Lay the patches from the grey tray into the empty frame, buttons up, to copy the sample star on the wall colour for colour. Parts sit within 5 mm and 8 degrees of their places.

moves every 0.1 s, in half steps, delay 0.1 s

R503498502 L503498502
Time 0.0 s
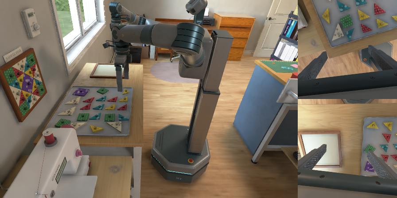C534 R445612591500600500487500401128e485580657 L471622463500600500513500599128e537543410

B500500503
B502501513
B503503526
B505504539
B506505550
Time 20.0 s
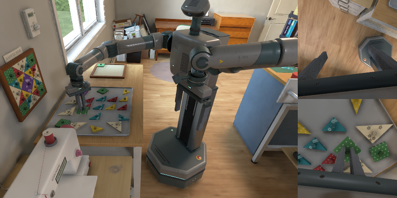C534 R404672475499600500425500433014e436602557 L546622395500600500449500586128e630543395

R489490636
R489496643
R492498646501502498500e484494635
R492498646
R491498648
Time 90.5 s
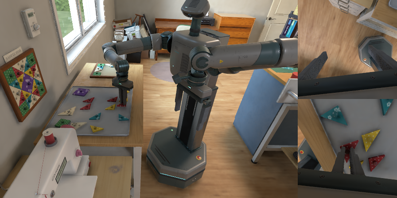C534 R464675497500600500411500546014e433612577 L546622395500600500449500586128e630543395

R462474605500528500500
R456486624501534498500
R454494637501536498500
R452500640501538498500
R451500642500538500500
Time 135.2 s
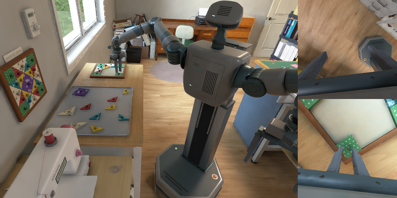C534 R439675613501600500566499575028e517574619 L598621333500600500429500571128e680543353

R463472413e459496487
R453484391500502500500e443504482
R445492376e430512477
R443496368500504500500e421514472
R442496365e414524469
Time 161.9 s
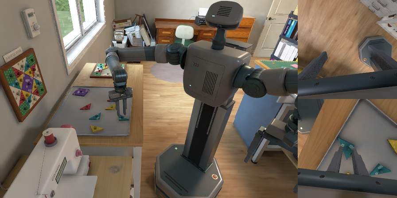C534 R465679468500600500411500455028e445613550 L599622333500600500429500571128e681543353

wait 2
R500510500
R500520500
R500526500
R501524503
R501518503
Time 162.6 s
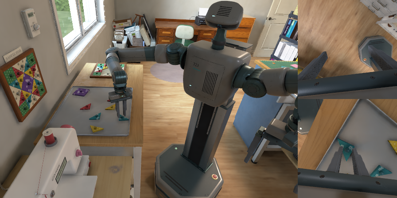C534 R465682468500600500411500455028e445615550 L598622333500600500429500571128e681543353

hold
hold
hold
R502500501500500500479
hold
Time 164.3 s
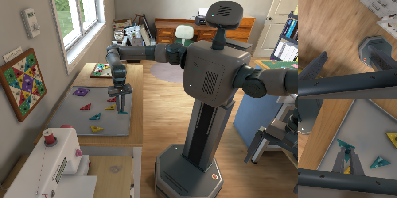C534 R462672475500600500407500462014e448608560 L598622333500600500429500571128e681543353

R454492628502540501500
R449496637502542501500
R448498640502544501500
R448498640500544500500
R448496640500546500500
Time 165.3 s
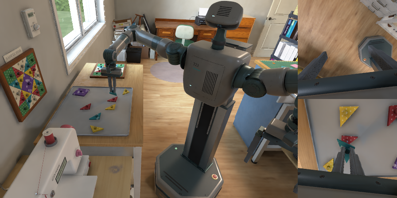C534 R441671528500600501402500520014e480585602 L598621333500600500429500571128e680543353

R446498639501544503500e565468540
R450500639501544503500e560474536
R450500639501544503500e551478528
R450500639500544500500e542486523
R448498638502544501500
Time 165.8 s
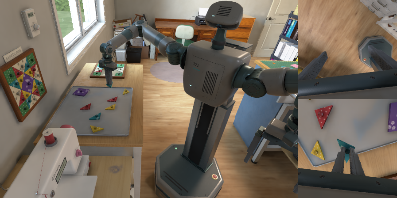C534 R430671556500600500413500549014e492579609 L598621333500600500429500571128e680543353

R447498637502546501500
R444498638502544501500
R446498639502544501500
R447496642501544503500e497510501
R447500642501544503500
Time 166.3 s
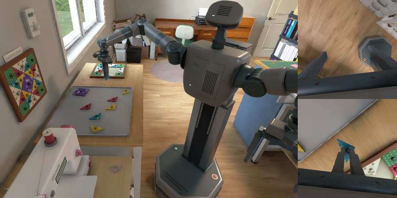C534 R419671583501600500432501573014e494578611 L598622333500600500429500571128e680543353

R448504640502544501500
R451508630502542501500
R456514617503538502500
R464516599503532502500
R471518578503526502500
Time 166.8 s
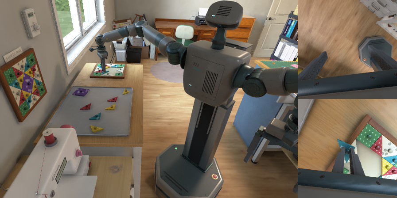C534 R408673610501600500456501590014e489582608 L598621333500600500429500571128e680543353

R481516556502518501500
R487512536502512501500
hold
hold
hold
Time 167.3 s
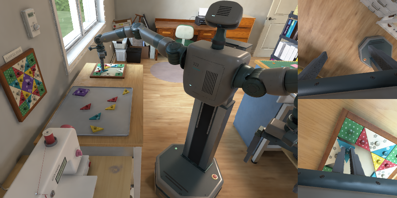C534 R404676619501600500466500594014e485585606 L598621333500600500429500571128e680543353

hold
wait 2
R503510502
R503520502
R503528502
R503528499
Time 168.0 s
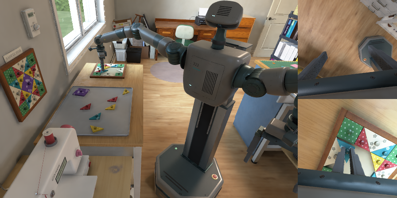C534 R405678619501600501466500594014e484585605 L598621333500600500429500571128e680543353

R500522496
R499516490
R499508490
R499506493500498500514
hold
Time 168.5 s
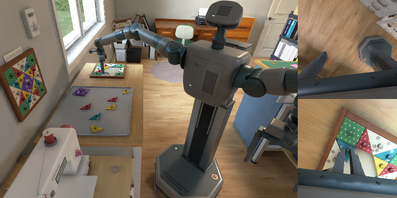C534 R404682618501600501466500594014e483586604 L598621333500600500429500571128e680543353

hold
hold
hold
R502488501
R503478499
R503464499e510498508
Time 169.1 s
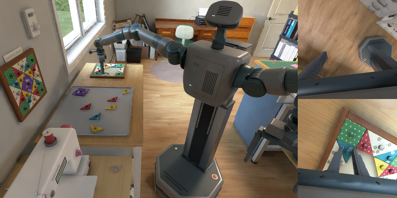C534 R404682618501600501466500594028e483586604 L598621333500600500429500571128e680543353

R504456493
R504452477499498502500
R507454458500494500500
R512460429500490500500
R517470404500486500500
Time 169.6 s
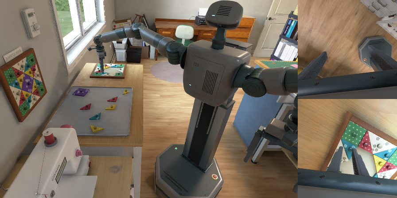C534 R404673612500600501463499593028e486584607 L598621333500600500429500571128e680543353

R522482382500482500500
R525490368498480499500
R526496359498478499500e498502499
R525498356498478499500
R524498353498478499500
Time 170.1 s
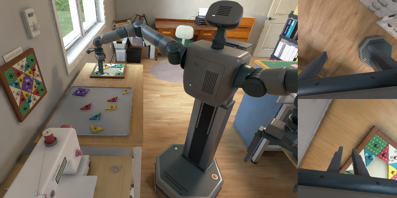C534 R409672587500600501451499587028e488582607 L598622333500600500429500571128e680543353

R522496352498478499500
R522496352498478499500
R522496352498478499500
R522498352498478499500
R523500351497478501500
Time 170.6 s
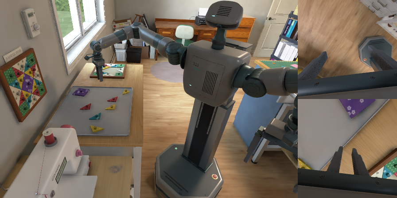C534 R413671557501600501438500579028e481584603 L598621333500600500429500571128e680543353

R523500351499478502500
R525498352500478500500
R524496353500478500500
R523496355498478499500
R523496355498478499500
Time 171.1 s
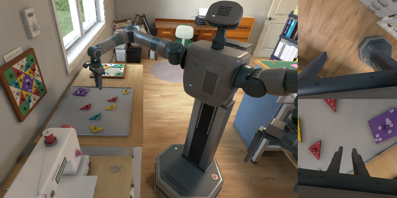C534 R417671527500600501427499568028e469591593 L598622333500600500429500571128e680543353

R524498353498478499500
R524498353500478500500
R522500352500478500500e427546400
R524504353500478500500
R523508355500480500500
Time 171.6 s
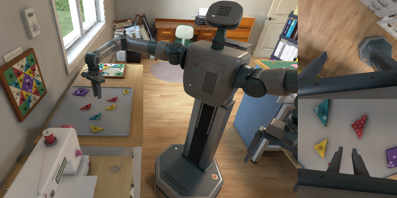C534 R422672498500600501417500556028e455601575 L598622333500600500429500571128e680543353

R524514362499480502500
R521522375499482502500
R519528396497484501500
R514528416498488499500
R511524442498490499500
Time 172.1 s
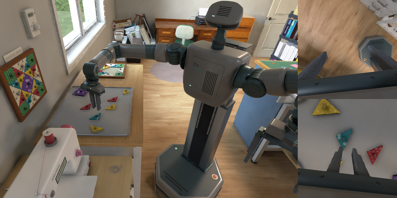C534 R425676474500600501411500546028e446609556 L598622333500600500429500571128e681543353

R507518463
R504510480
hold
hold
hold
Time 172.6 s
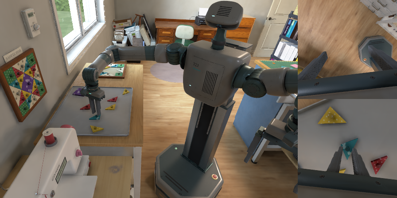C534 R426679468500600500410500543028e445611551 L598622333500600500429500571128e681543353

hold
R500510500
R499520502
R500526500
R500524500
R500518500
hold
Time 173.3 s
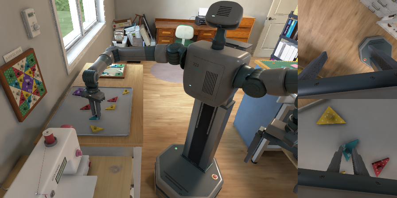C534 R426683468500600500410500543028e445613551 L598622333500600500429500571128e681543353

hold
R502500501
R502498501500500500479
hold
hold
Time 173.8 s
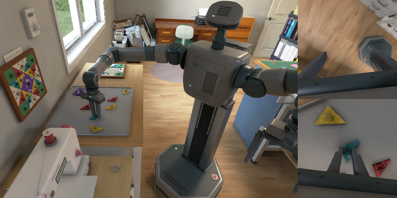C534 R426684468500600500410500543015e445613551 L598622333500600500429500571128e681543353

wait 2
R502488501
R501476503
R502460505
R503448511500502500500
R504446525500506500500
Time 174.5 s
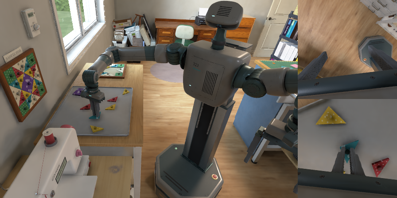C534 R426680468500600500410500543014e445611552 L598622333500600500429500571128e681543353

R506448542500512500500
R506456572500520500500
R507466598500528500500
R510480622500534500500
R511492637501538498500
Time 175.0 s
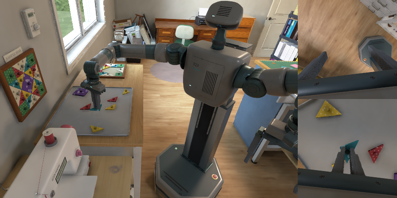C534 R427671480500600500416500554014e450605565 L598622333500600500429500571128e681543353

R512498644501540498500
R510498647501542498500
R510498647500542500500
R510498647500542500500
R511496645500542500500
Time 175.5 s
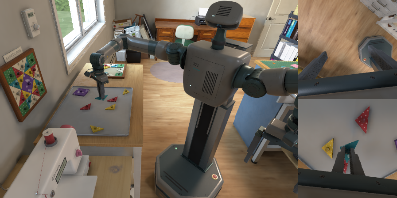C534 R428671509500600500434500575014e465595588 L598622333500600500429500571128e681543353

R511496645502542501500e588446585
R510498647502542501500e592446578
R510500647502542501500e590448568
R512502648500542500500e591450562
R513500649500542500500
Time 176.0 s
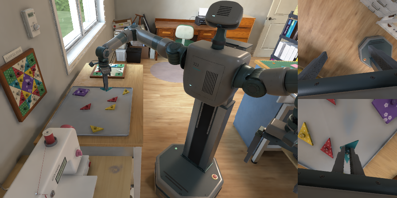C534 R430671538500600500459500591014e483583604 L598622333500600500429500571128e680543353

R512496648500542500500
R512496648500542500500
R513498646502542501500
R514498647502542501500e572476531
R514498647502542501500
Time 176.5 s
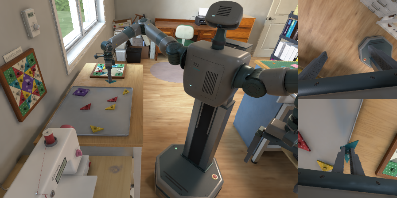C534 R432671568500600500487500599014e500575613 L598621333500600500429500571128e680543353

R514498647500542500500
R513498649500540500500
R513498649502540501500
R513500649502542501500e542498514
R513502646502542501500e534504512
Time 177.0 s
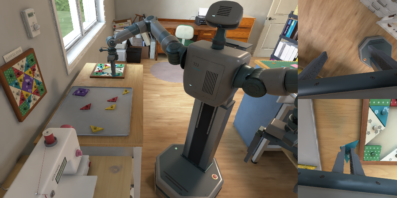C534 R434671597501600500515500599014e511572617 L598621333500600500429500571128e680543353

R510508638502540501500e522514510
R512514628503536499500
R510518606503530499500
R508518584502524501500
R506514558502516501500
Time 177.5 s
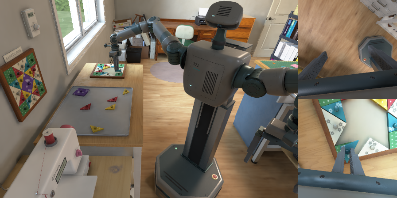C534 R436674623501600500540500592014e514575618 L598621333500600500429500571128e680543353

R505510540502510501500
hold
hold
R501500503500502500500
hold
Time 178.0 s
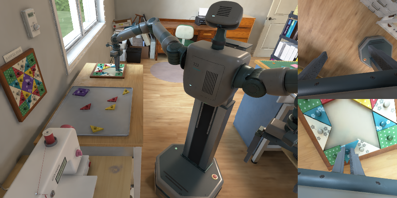C534 R436676629501600500546499589014e513576618 L598621333500600500429500571128e680543353

hold
hold
R500508500
R500518500
R498526499
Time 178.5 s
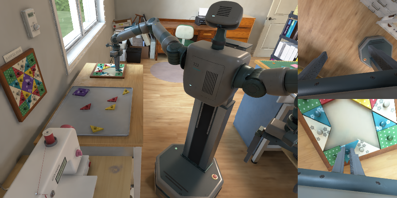C534 R436677630501600500546499589014e513577618 L598621333500600500429500571128e680543353

R500526500
R504522497
R509516496
R512510495
R508506498499500502514
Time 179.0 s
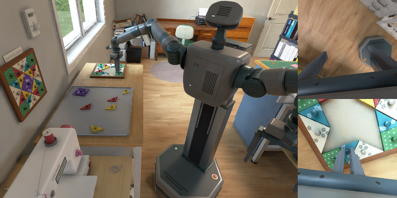C534 R436682629501600500546499589014e512578618 L598621333500600500429500571128e680543353

hold
R503500499
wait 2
R503490499
R503480499
R501466498e508492502
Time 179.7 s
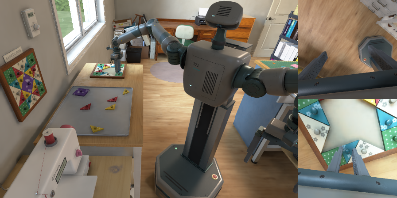C534 R437682629500600500546500589028e513578618 L598621333500600500429500571128e680543353

R499456493e512490502
R496452477
R491454458
R486464430
R479472406
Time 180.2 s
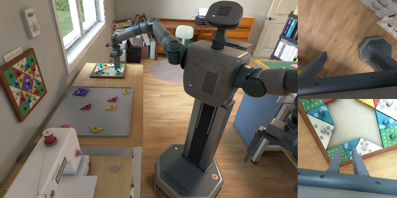C534 R435674625500600500546500589028e514574618 L598621333500600500429500571128e680543353

R474484383
R471490367e460492485
R468494359500498500500e452500483
R467496354e444510481
R466498355e437514477
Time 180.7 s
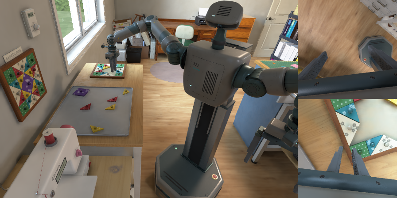C534 R430671601500600501546499589028e506572615 L598621333500600500429500571128e680543353

R466498355498498499500e430520473
R468500356e428522469
R468500356e426532468
R469500355
R467500354
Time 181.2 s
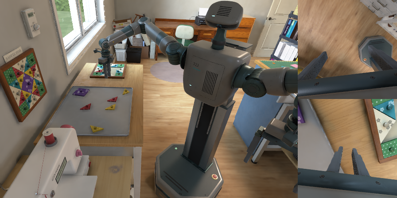C534 R423671572501600500545499589028e491577609 L598621333500600500429500571128e680543353

R467500354
R468498356499498502500
R468498356
R468496356
R467498354
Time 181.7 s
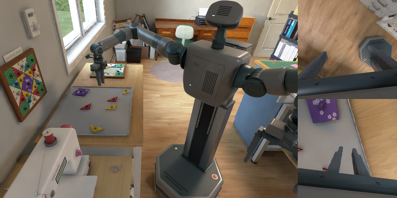C534 R416671542501600500544500590028e474587598 L598622333500600500429500571128e680543353

R467498354500498500500
R467502354
R468508356
R468516363
R471522374
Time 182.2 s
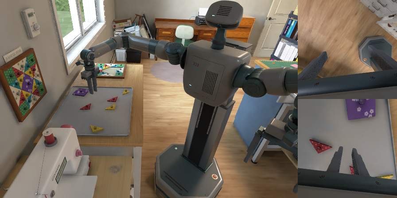C534 R409672513501600500544499590028e457601579 L598622333500600500429500571128e680543353

R478526396
R482528417e464534430
R490524444e475520450
R493518464
R497510480
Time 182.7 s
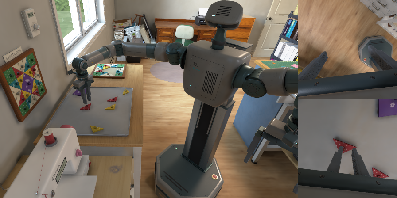C534 R404678494501600500544499590028e450607565 L598622333500600500429500571128e681543353

hold
hold
hold
hold
R502510501
R501520503
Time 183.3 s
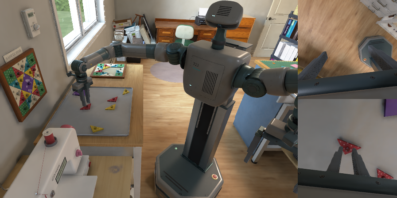C534 R404679492501600500544499590028e449608564 L598622333500600500429500571128e681543353

R503524504
R503522504
R501516503
hold
hold
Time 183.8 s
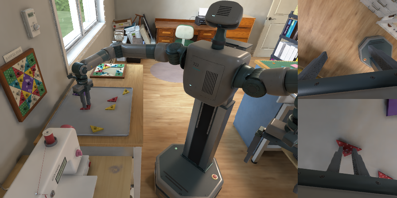C534 R404683493501600500544499590028e450609564 L598622333500600500429500571128e681543353

R502500501
R502498501500500500479
hold
R502498501
hold
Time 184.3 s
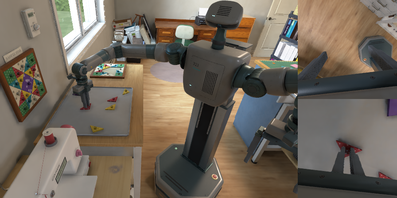C534 R404684493501600500544499590014e450609564 L598622333500600500429500571128e681543353

R503496499
R502488501
R503476502
R503460504500498500500
R504448509500496500500
R505444523500492500500
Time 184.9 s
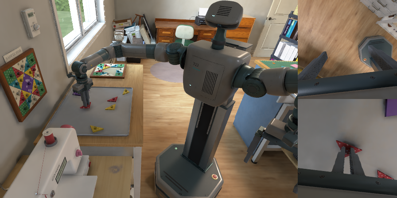C534 R404679493501600500543499590014e450608565 L598622333500600500429500571128e681543353

R511448543500486500500
R516456570500476500500
R520468596500468500500
R524480621500460500500
R526488638498456499500
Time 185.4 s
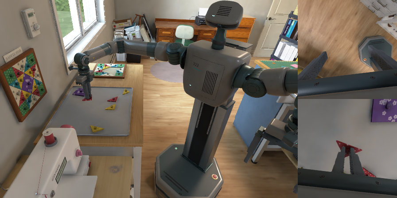C534 R406671507500600500527500596014e456601576 L598622333500600500429500571128e681543353

R529494646498452499500
R529496651501450498500
R531498650501450498500
R529496651500450500500e581444577
R529496649500450500500
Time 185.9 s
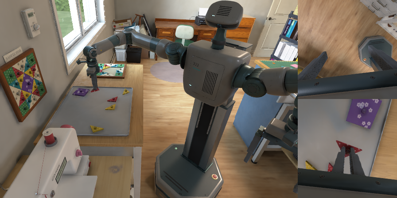C534 R412671537501600500494500600014e471589595 L598621333500600500429500571128e681543353

R529496649500450500500
R529498649500450500500
R529498649500450500500
R529498649500450500500e574462543
R529498649502450501500e572470540
